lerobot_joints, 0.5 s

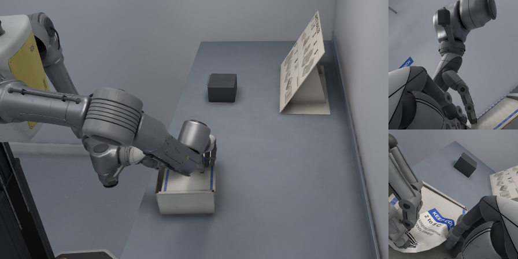R joints 89 48 -125 99 5 8 78, 593 -68 102, 1 6 -100, 23 97 6, 11, tips 16 37 134, 25 64 135, 7 65 135, -11 65 131. L joints 10 8 -64 97 -79 -63 83, 514 -68 110, 83 -1 -56, -56 11 -82, 0, tips 18 -48 132, 27 -55 136, 6 -48 134, -11 -51 132. Torso joints 833. Base. Camera 631 -1181 988, -4 83 -56, 100 -1 -8
{"right_j1.pos": 89.3, "right_j2.pos": 48.4, "right_j3.pos": -124.8, "right_j4.pos": 99.1, "right_j5.pos": 4.6, "right_j6.pos": 8.2, "right_j7.pos": 77.5, "right_grip.pos": 11, "right_thumb_x.pos": 16.3, "right_thumb_y.pos": 36.9, "right_thumb_z.pos": 134.3, "right_index_x.pos": 24.5, "right_index_y.pos": 64.3, "right_index_z.pos": 135.4, "right_middle_x.pos": 6.7, "right_middle_y.pos": 65.0, "right_middle_z.pos": 134.9, "right_ring_x.pos": -11.3, "right_ring_y.pos": 65.0, "right_ring_z.pos": 131.5, "left_j1.pos": 9.7, "left_j2.pos": 8.0, "left_j3.pos": -63.7, "left_j4.pos": 96.5, "left_j5.pos": -79.4, "left_j6.pos": -62.6, "left_j7.pos": 82.9, "left_grip.pos": 0, "left_thumb_x.pos": 18.3, "left_thumb_y.pos": -48.5, "left_thumb_z.pos": 132.5, "left_index_x.pos": 26.9, "left_index_y.pos": -54.8, "left_index_z.pos": 136.0, "left_middle_x.pos": 5.5, "left_middle_y.pos": -48.1, "left_middle_z.pos": 133.6, "left_ring_x.pos": -11.2, "left_ring_y.pos": -51.1, "left_ring_z.pos": 131.5, "t1.pos": 832.8, "forward.pos": 0.0, "left.pos": 0.0, "turn_left.pos": 0.0}

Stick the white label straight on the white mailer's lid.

{"right_j1.pos": 88.7, "right_j2.pos": 56.2, "right_j3.pos": -125.6, "right_j4.pos": 103.4, "right_j5.pos": 2.2, "right_j6.pos": 9.9, "right_j7.pos": 74.9, "right_grip.pos": 12, "right_thumb_x.pos": 16.0, "right_thumb_y.pos": 36.2, "right_thumb_z.pos": 134.8, "right_index_x.pos": 24.5, "right_index_y.pos": 64.5, "right_index_z.pos": 135.4, "right_middle_x.pos": 6.6, "right_middle_y.pos": 65.0, "right_middle_z.pos": 134.9, "right_ring_x.pos": -11.4, "right_ring_y.pos": 65.0, "right_ring_z.pos": 131.5, "left_j1.pos": 9.7, "left_j2.pos": 8.0, "left_j3.pos": -63.7, "left_j4.pos": 96.5, "left_j5.pos": -79.4, "left_j6.pos": -62.7, "left_j7.pos": 82.9, "left_grip.pos": 0, "left_thumb_x.pos": 21.1, "left_thumb_y.pos": -73.7, "left_thumb_z.pos": 119.3, "left_index_x.pos": 18.9, "left_index_y.pos": -32.4, "left_index_z.pos": 125.1, "left_middle_x.pos": 5.7, "left_middle_y.pos": -42.7, "left_middle_z.pos": 130.5, "left_ring_x.pos": -11.2, "left_ring_y.pos": -51.1, "left_ring_z.pos": 131.5, "t1.pos": 832.9, "forward.pos": 0.0, "left.pos": -0.1, "turn_left.pos": 0.0}
